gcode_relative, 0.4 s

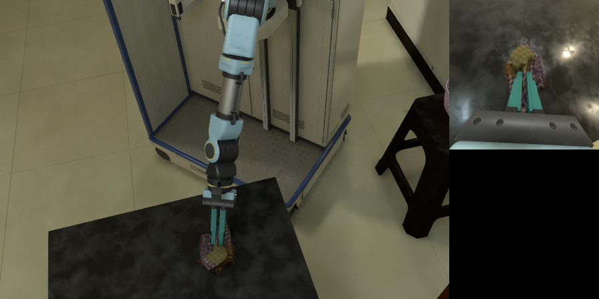R 468 -807 769, 26 -60 -76, -91 -41 1, 8. Camera 951 -1267 1950, -42 47 -77, 82 56 -10

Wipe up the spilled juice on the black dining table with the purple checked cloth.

G91 G1 X37.3 Y-13.2 Z-0.9 A0.0 B0.0 C0.1 S6.4
